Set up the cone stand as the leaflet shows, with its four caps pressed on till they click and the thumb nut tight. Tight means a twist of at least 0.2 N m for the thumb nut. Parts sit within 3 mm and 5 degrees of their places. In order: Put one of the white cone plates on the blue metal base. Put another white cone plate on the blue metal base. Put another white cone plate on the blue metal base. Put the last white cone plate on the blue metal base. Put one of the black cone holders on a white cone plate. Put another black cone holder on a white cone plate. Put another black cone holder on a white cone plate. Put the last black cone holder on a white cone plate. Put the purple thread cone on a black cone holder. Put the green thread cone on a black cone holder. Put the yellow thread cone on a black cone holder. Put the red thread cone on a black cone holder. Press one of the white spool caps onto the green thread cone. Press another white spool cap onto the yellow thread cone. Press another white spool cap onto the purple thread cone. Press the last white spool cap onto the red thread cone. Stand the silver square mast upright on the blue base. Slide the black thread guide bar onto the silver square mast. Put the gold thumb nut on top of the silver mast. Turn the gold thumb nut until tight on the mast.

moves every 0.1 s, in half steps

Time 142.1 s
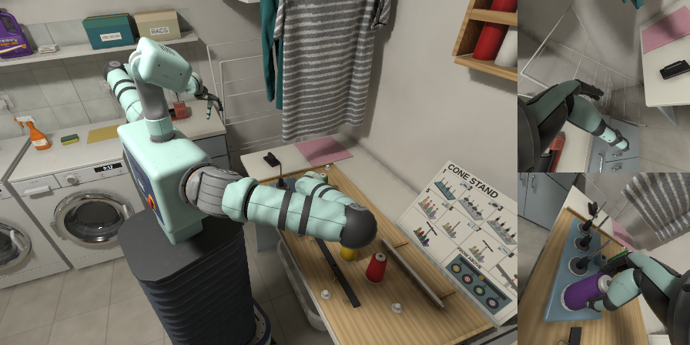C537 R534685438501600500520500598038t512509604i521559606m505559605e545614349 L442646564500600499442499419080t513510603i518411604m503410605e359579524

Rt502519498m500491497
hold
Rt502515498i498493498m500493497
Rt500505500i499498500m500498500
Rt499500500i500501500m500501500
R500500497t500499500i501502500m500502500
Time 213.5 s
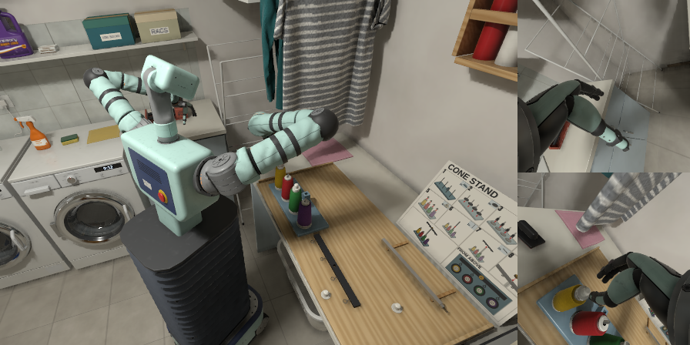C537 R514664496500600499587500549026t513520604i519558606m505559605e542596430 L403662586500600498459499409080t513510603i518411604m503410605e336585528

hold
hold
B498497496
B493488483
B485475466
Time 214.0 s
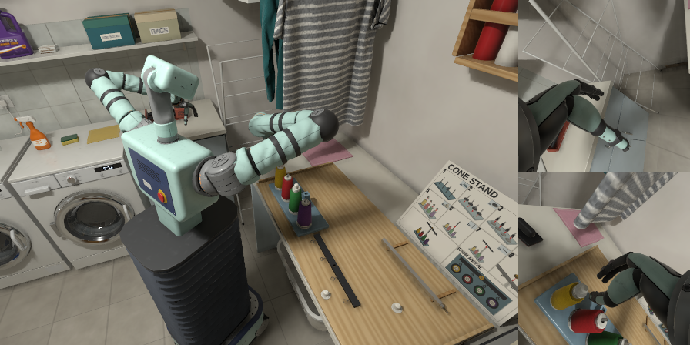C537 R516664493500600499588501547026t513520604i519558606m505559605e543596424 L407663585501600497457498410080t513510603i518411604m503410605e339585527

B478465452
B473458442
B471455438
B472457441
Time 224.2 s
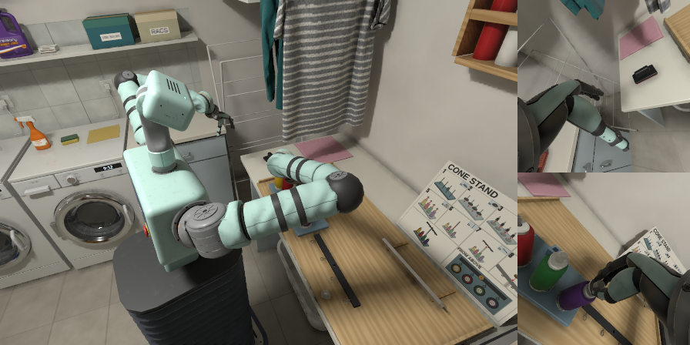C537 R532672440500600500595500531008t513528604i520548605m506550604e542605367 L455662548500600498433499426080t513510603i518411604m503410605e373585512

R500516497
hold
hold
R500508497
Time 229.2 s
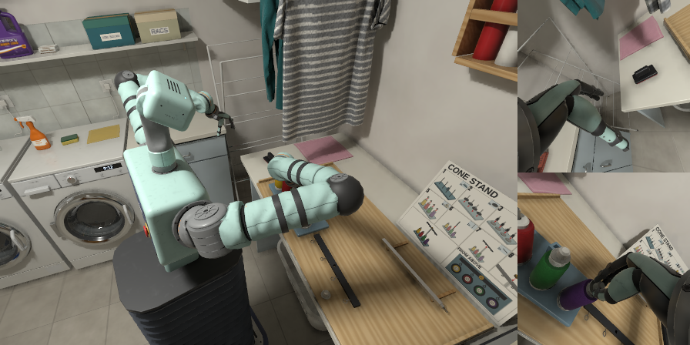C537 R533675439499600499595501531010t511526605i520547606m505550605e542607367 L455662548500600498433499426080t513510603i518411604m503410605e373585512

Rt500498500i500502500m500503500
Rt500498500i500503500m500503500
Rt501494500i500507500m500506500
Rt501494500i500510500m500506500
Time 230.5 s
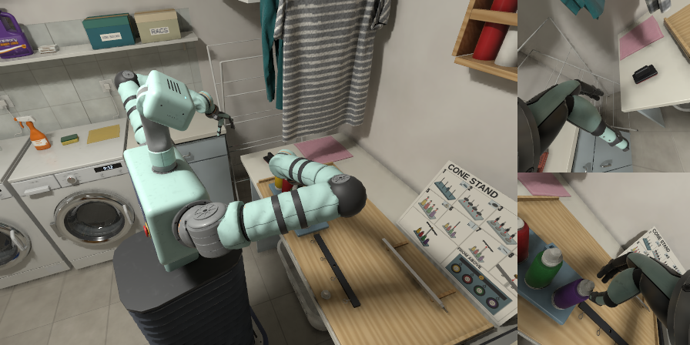C537 R534671436499600499594501534027t513519604i520559606m506559605e542605360 L455662548500600498433498426080t513510603i518411604m503410605e373585512

R536514430500476500500
R538522426500472500500
R535526427500470500500
R530526428500468500500
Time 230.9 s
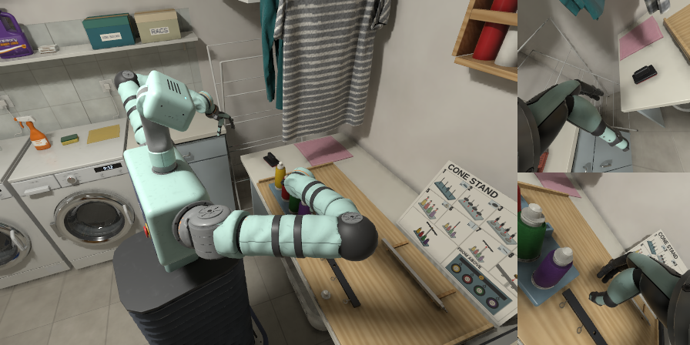C537 R543676420500600499585501552027t513519604i520559606m506559605e540610337 L455662547500600498433499426080t513510603i518411604m503410605e373585512

R525526427500464500500
R520526428500464500500
R512526428501466498500
R505528425500466500500
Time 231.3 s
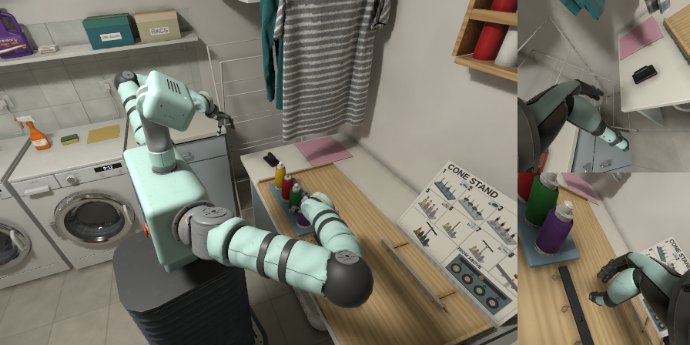C537 R547682403501600499568500573027t513519604i520559606m506559605e531612316 L455662547500600498433499426080t513510603i518411604m503410605e373585512

R498530424499464502500
R494530427500464500500
R489530423500464500500
R482532418499464502500
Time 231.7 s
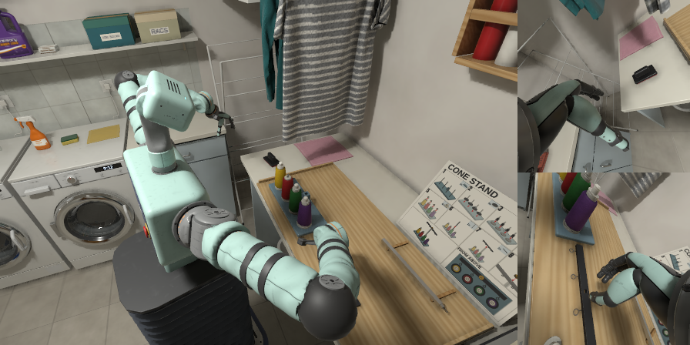C537 R546690386501600499545500589027t513519604i520559606m506559605e520609304 L455662547500600498433499426080t513510603i518411604m503410605e373585513

R478534418499466502500
R478536420500468500500
R482528436500476500500
R485516452500484500500
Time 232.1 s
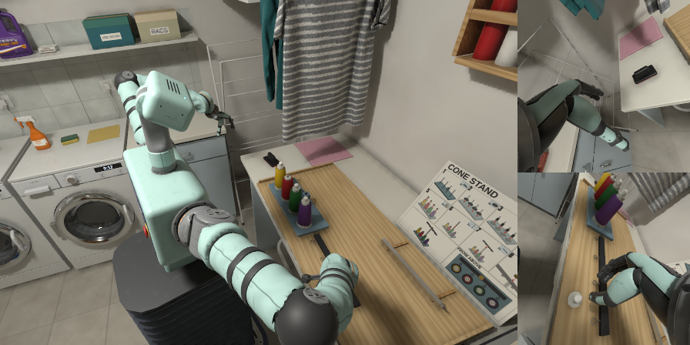C537 R542697369500600499525500597027t513519604i520559606m506559605e512606298 L455662547500600498433499426080t513510603i518411604m503410605e373585513

R490506476
R496500492
hold
hold
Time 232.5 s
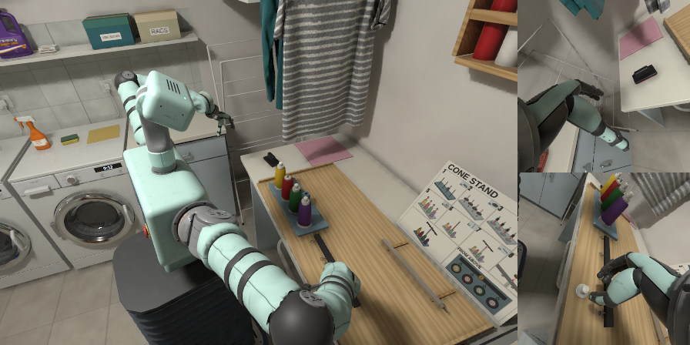C537 R541698365500600499521500598027t513519604i520559606m506559605e510606297 L455662547500600498433499426080t513510603i518411604m503410605e373585513

hold
hold
R496496502
hold
hold
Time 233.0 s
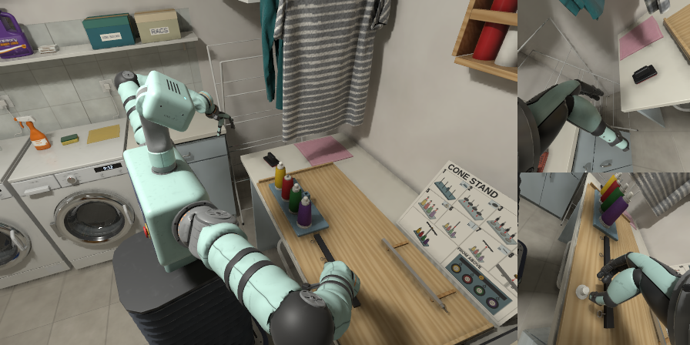C537 R541698366500600499521500598027t513519604i520559606m506559605e511606297 L455662547500600498433499426080t513510603i518411604m503410605e373585513

hold
R497512500
R497528500
R498538499
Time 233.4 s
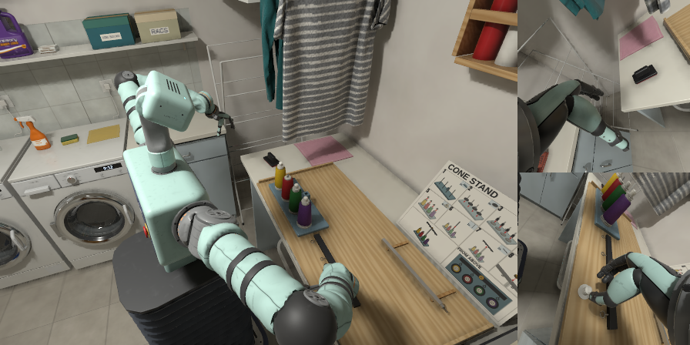C537 R541702366500600500521500598027t513519604i520559606m506559605e512608298 L455662547500600498433499426080t513510603i518411604m503410605e373585513

R500542497
R501534498
R501522498
R498510499
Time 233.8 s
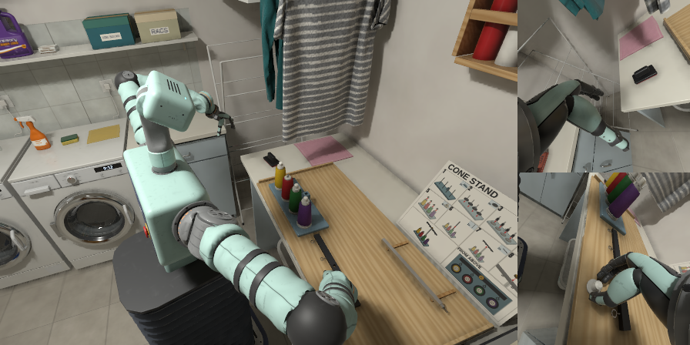C537 R541709366500600499521500598027t513519604i520559606m506559605e517612300 L455662547500600498433499426080t513510603i518411604m503410605e373585513

hold
hold
hold
Rt500503500i500496500m500498500
R498496499t500505500i500494500m500495500
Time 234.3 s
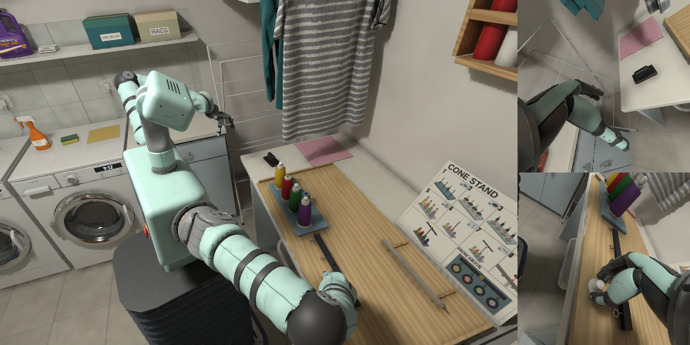C537 R541710366500600499521501598026t513520604i520558606m506558605e517612301 L455662547500600498433499426080t513510603i518411604m503410605e373585513

Ri500494500
Rt500504500i500494500m500495500
Rt500504500i500494500m500495500
Rt500504500i500494500m500495500
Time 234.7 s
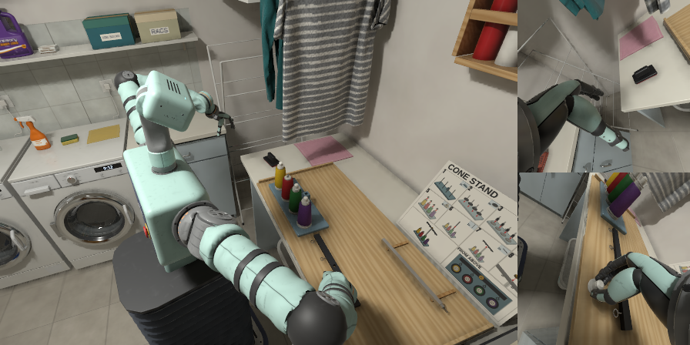C537 R541710366500600499521500598014t513525604i520551606m506552605e517612300 L455662547500600498433499426080t513510603i518411604m503410605e373585513

Rt500504500i500494499m500495500
Rt500499500i500498499m500495500
Rm500497500
Rt500506498i499497499m499499499
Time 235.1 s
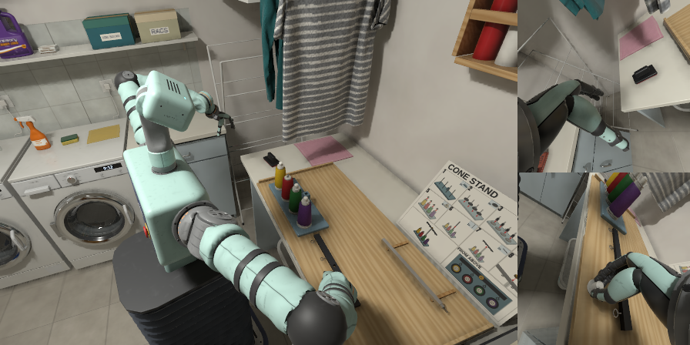C537 R541710366500600499521501598011t513524605i520548605m506548606e517612300 L455662547500600498433499426080t513510603i518411604m503410605e373585513

Rt501511497i499495499m499499499
Rt501509498i499496499m500500499
Rm500498499
R497496500
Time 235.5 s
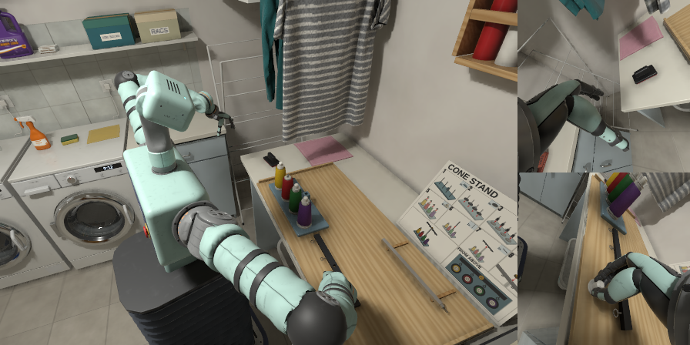C537 R541710366500600499521500598009t513527604i520548606m505549605e517612300 L455662547500600498433499426080t513510603i518411604m503410605e373585513

R497486500i499495499
R498470503
R494448518
R492430536i499495498
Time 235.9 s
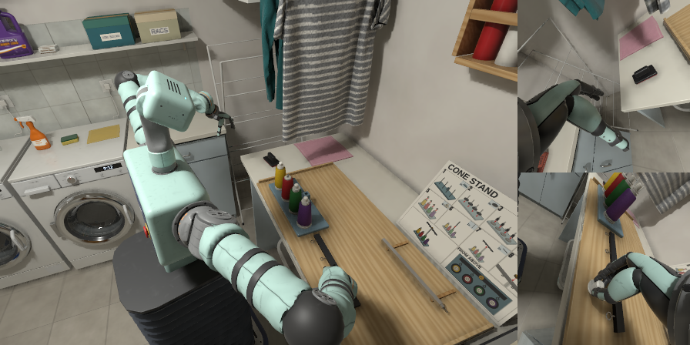C537 R541704368500600499521500598008t513527604i520548606m505549605e514609299 L455662547500600498433499426080t513510603i518411604m503410605e373585513

R488424555
R485428573t501508498i499495498m500497499e514484515
R483434586t501509498
R479442591
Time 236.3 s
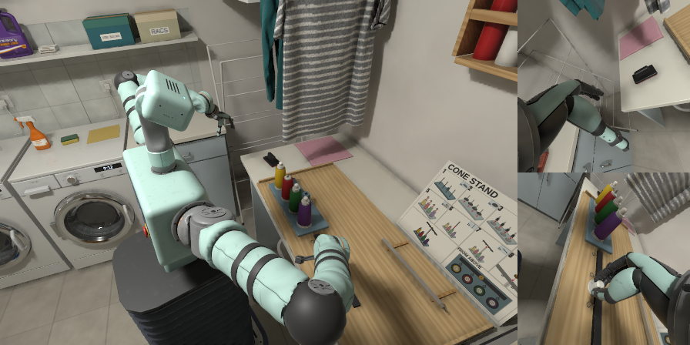C537 R538688383501600499521501598008t513527604i520548606m505548605e517606302 L455662547500600498433499426080t513510603i518411604m503410605e373585513

R478452593m500497498
R478456593
R478456593
R480458594
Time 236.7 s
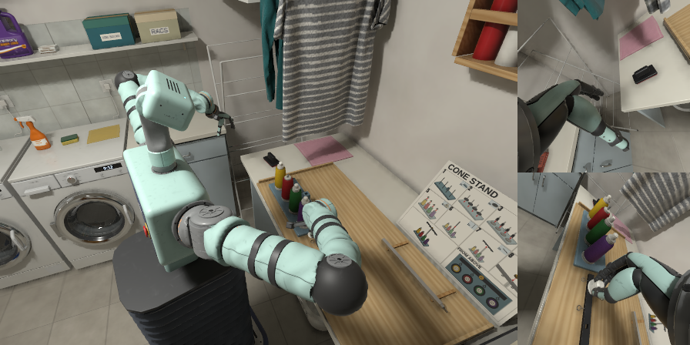C537 R534678404500600499521501598008t512527605i520548606m505548605e528606315 L455662547500600498433499426080t513510603i518411604m503410605e373585513

R483458596e548488588
R483458599
R480456596
R480456594
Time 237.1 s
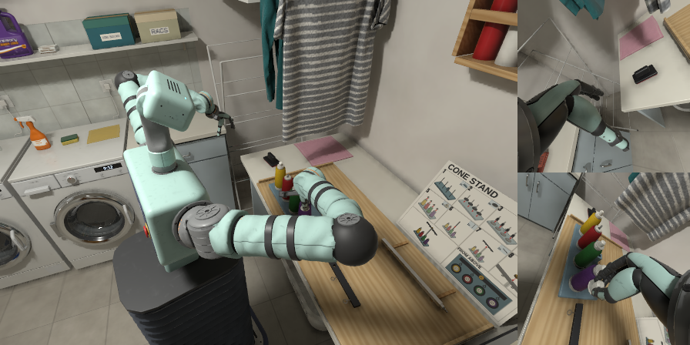C537 R531671424500600499521501598008t512527605i520548606m505549605e538603335 L455662547500600498433499426080t513510603i518411604m503410605e373585513

R479456595
R479458595
R479464595
R477472597
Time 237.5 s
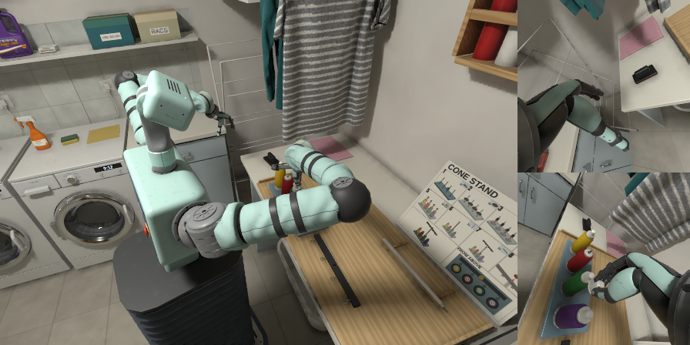C537 R526661448500600499521501598008t512527605i520548606m505549605e541599357 L455662548500600498433499426080t513510603i518411604m503410605e373585512

R477480597
R481490595
R485516586
R489540571
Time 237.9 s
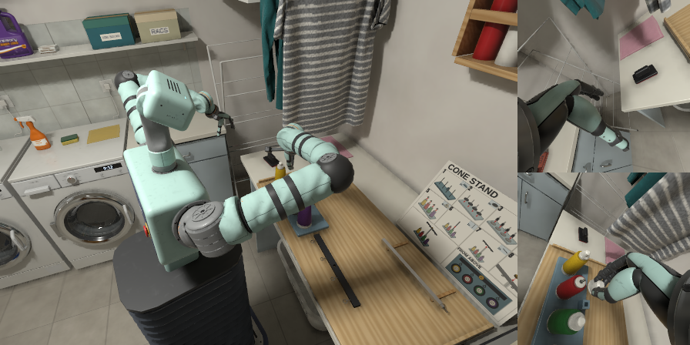C537 R522661470500600498521502598008t513528605i520548606m505549605e538600379 L455662548500600498433499426080t513510603i518411604m503410605e373585512

R494548543e492534549
R497546515e498528523
R500528500e501520508
Rt501507498m500497499e500506503
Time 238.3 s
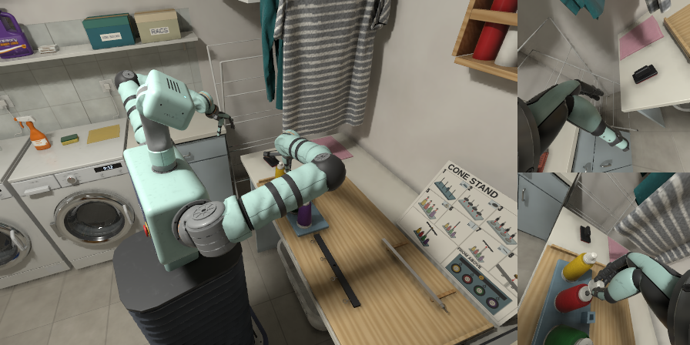C537 R521670476500600499521501598008t513528605i520548606m505549605e537606386 L455662548500600498433498426080t513510603i518411604m503410605e373585513

Rt501505498m500498499
hold
hold
hold
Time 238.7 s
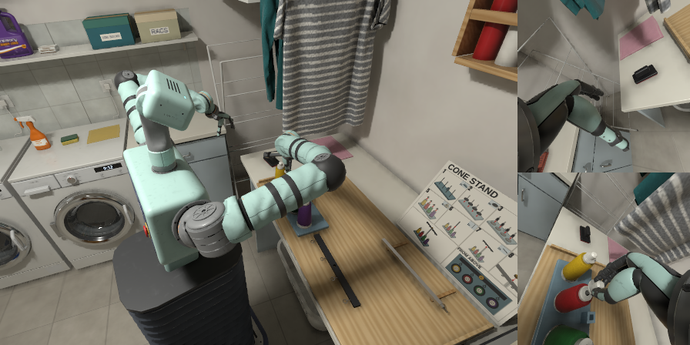C537 R521670476500600499521501598008t512527604i520547606m506549605e537606386 L455662548500600498433499426080t513510603i518411604m503410605e373585513

R501498496
R502498494
hold
hold
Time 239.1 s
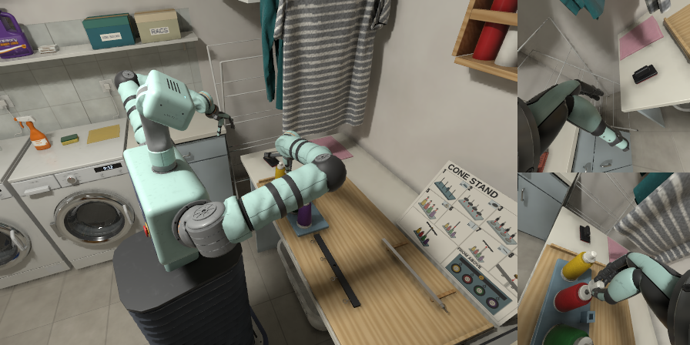C537 R521670476500600499521501598008t512527604i520547606m506548605e537606385 L455662548500600498433499426080t513510603i518411604m503410605e373585513

hold
R498500496
R499504494
R500506493
R499506494
